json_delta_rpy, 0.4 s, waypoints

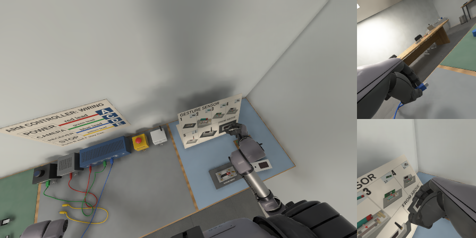R 358 -371 1004, 55 29 -78, 30 -94 -14, 28, tips 15 26 124, 22 69 125, 5 68 125, -11 40 66, -27 38 59. L 44 689 858, -29 15 -95, 89 -33 -32, 4, tips 15 -38 124, 21 -57 125, 5 -56 125, -12 -43 56, -28 -40 51. Base. Head -18 65. Camera 218 -19 1656, 40 -13 -91, -31 -95 0

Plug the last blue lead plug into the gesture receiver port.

{"right": {"grip": 0.30, "thumb": {"thumb_x": -0.6, "thumb_y": -0.3, "thumb_z": 0.2}, "index": {"index_x": -0.4, "index_y": 0.0, "index_z": 0.0}, "ring": {"ring_x": -0.2, "ring_y": 0.0, "ring_z": -0.6}, "little": {"little_x": -0.4, "little_y": 0.6, "little_z": 0.2}}, "left": {"position": {"x": 75.5, "y": -51.1, "z": 6.0}, "rotation": {"roll": -0.5, "pitch": -9.6, "yaw": -10.6}, "grip": 0.00, "thumb": {"thumb_x": 6.0, "thumb_y": -39.6, "thumb_z": -23.4}, "index": {"index_x": -2.0, "index_y": 20.2, "index_z": -9.3}, "middle": {"middle_x": 0.0, "middle_y": 20.4, "middle_z": -11.9}, "ring": {"ring_x": 0.2, "ring_y": 0.1, "ring_z": -0.3}, "little": {"little_x": 0.2, "little_y": 0.0, "little_z": -0.3}}}
